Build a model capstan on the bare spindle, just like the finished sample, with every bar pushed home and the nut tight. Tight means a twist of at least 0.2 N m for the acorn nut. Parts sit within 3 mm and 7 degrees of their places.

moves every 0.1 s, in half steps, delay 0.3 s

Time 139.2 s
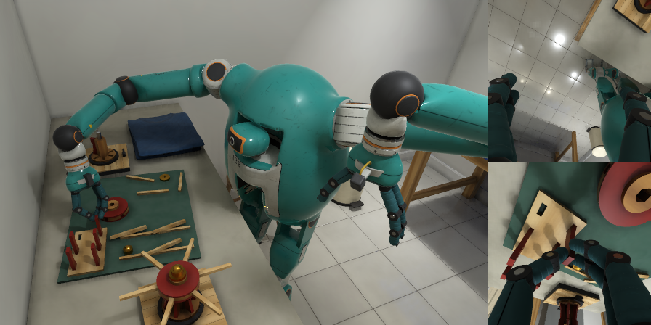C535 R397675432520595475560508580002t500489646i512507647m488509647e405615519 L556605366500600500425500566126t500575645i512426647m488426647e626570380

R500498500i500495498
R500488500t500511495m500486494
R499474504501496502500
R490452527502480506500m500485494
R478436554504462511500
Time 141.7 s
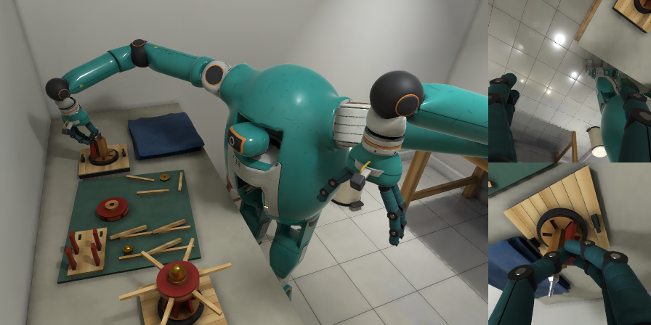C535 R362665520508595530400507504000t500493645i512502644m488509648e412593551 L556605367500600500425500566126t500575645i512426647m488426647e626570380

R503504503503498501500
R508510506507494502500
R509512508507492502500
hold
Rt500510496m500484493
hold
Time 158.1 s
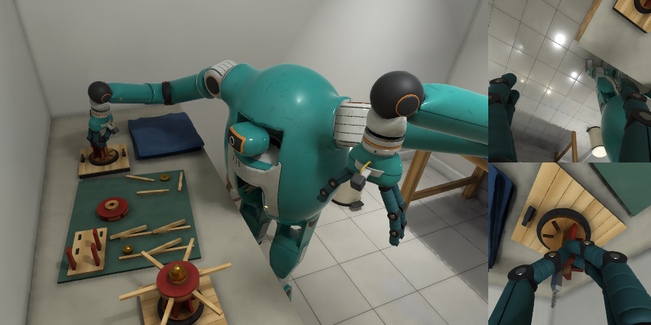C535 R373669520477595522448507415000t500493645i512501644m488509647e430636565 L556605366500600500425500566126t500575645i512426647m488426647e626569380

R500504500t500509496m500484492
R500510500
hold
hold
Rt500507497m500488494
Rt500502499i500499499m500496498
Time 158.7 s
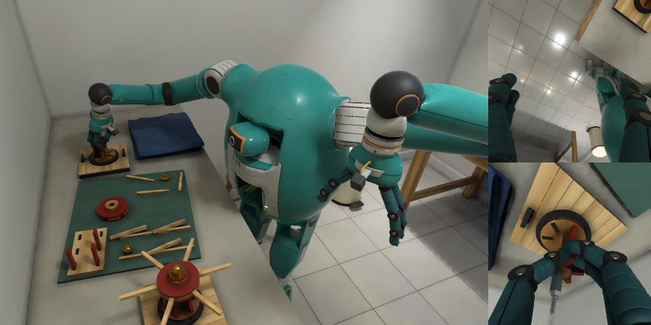C535 R373670520477595522448507415000t500493645i512501644m488509647e430637565 L556605366500600500425500566126t500575645i512426647m488426647e626569380

Rt500499500i500501500m500501500
Rt500498500i500503500m500502500
Rt500497500i500504500m500503500
Rt500496500i500505500m500504500
Rt500493500i500509502m500506500
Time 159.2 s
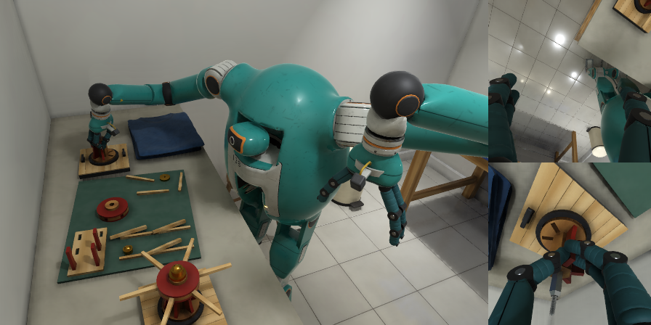C535 R373670520477595522448507415000t500492645i512502644m488510647e430637565 L556605366500600500425500566126t500575645i512426647m488426647e626569380

Ri500509502m500503499
Rt500496500
Ri500504501
Ri500502501
Ri500502501
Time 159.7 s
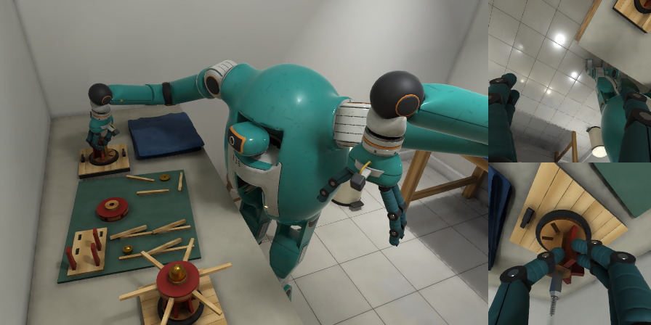C535 R373670520477595522448507415012t500484645i512511645m488515647e430637565 L556605366500600500425500566126t500575645i512426647m488426647e626569380

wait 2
R504460486501488496500e478464499
R507424466501472491500e461418505
R516432435502448482500e450388496
R524462409504426475500e449382479
R527484398502416474500e455398467
R527492398498412475500e461440454
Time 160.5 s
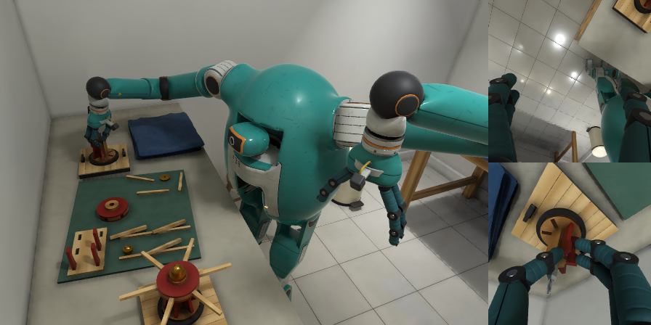C535 R374662517477595520457509410014t500484645i512515647m488515646e426628565 L556605367500600500425500566126t500575645i512426647m488426647e626569380

R525498399496412476500e464486445
R524500397495412479500e466508438
R526500396492410482500
R527500398489410485500
R527502398487410487500e475516432
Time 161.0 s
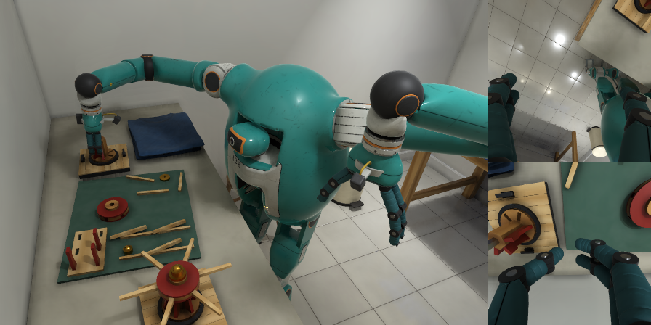C535 R381657490488599509534512407014t500484645i512515647m488515646e414608555 L556605366500600500425500566126t500575645i512426647m488426647e626570380

R527500398487412492500e479510431
R525498399485412494500
R524498397482410496500
R527504400480412498500
R527506398477412500500
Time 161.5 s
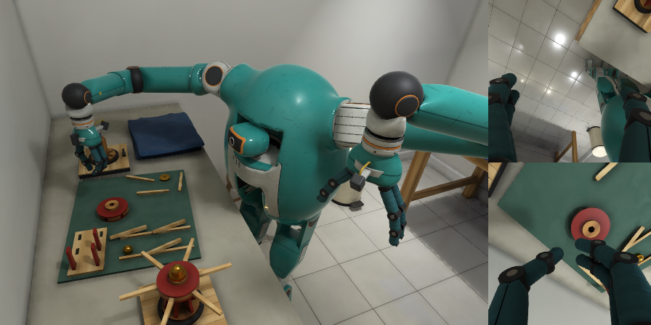C535 R389657462501600495594497465014t500484645i512515647m488515646e407613536 L556605366500600500425500566126t500575645i512426647m488426647e626570380

R525514399475414502500
R524526403474416505500
R521550419475430506500
R517566437479448507500
R509548465489470504500
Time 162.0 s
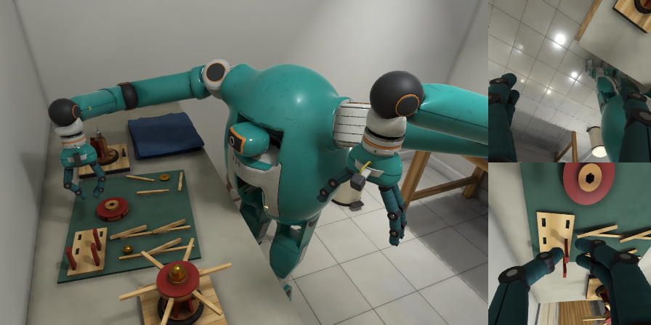C535 R397658433513597482588497547014t500484645i512515647m488515646e405620514 L556605366500600500425500566126t500575645i512426647m488426647e626569380

hold
hold
hold
R500502500
hold
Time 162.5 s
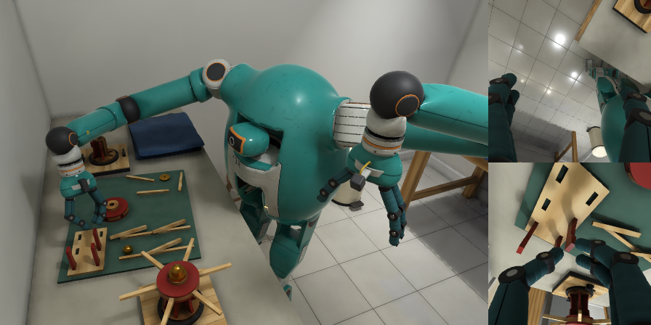C535 R400669419519595475561508579014t500484645i512515647m488515646e408626505 L556605366500600500425500566126t500575645i512426647m488426647e626569380

R500502500
hold
hold
R502516499500498500500
R502528499498496501500
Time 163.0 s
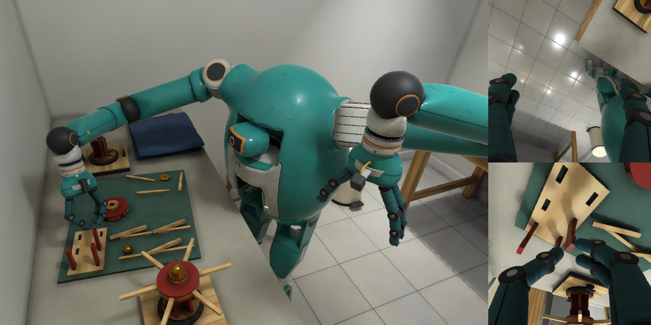C535 R400669419519595475561508578014t500484645i512515647m488515646e408626505 L556605366500600500425500566126t500575645i512426647m488426647e626569380

R502530499
R500524500
R500516500
hold
hold
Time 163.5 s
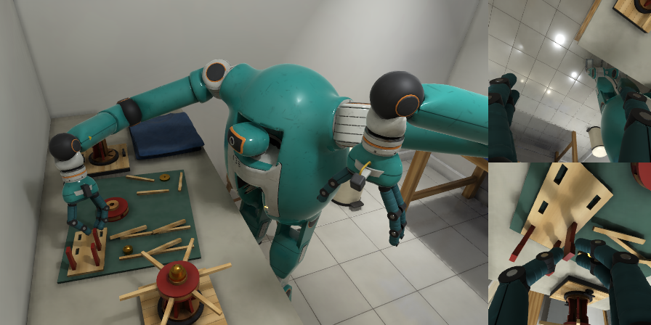C535 R401674419519595475560509579014t500484645i512515647m488515646e409628505 L556605366500600500425500566126t500575645i512426647m488426647e626569380

hold
hold
hold
R501498502
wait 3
Rt500505500i500495500m500496500
hold
Ri500495500
Rt500505500i500494500m500496500
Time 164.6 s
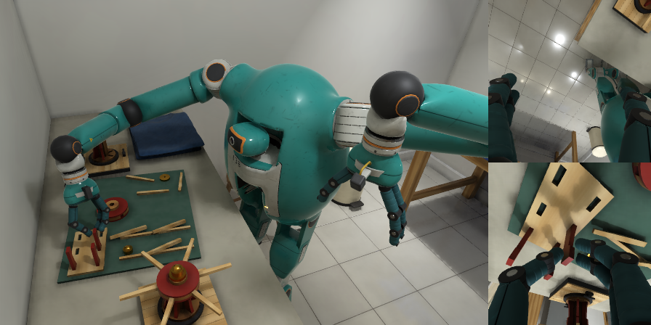C535 R401676419519595475560509579014t500484645i512515647m488515646e409629506 L556605366500600500425500566126t500575645i512426647m488426647e626569380

Rt500505500i500495500m500496500
Rt500505500i500494500m500496500
Rt500502499i500498499m500499499
Rt500506497i500496498m500495498
Rt500510494i500494496m500491496
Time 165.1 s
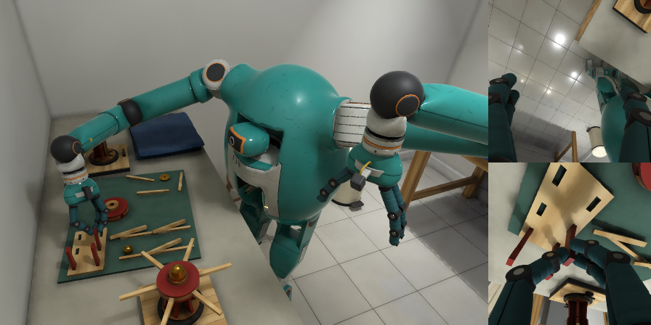C535 R401676419519595475560509579001t500491646i512507647m488511647e409629506 L556605366500600500425500566126t500575645i512426647m488426647e626569380

Rt500511494i500493496m500490495
Ri500493497m500488495
Rt500509496
Ri500495498
hold
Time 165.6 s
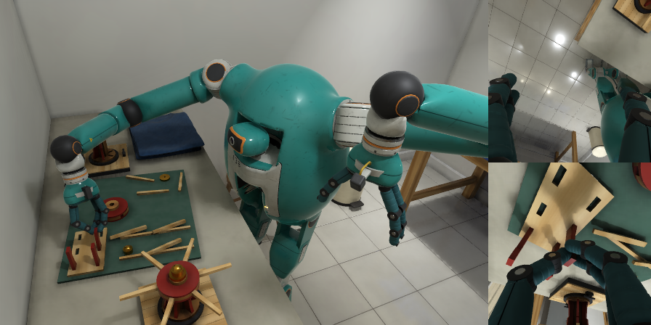C535 R401676419519595475560509579000t500494644i512502644m488510646e409629506 L556605366500600500425500566126t500575645i512426647m488426647e626569380

hold
R500488500
R498472505502502499500
R494448532504516501500
R490434563508532499500
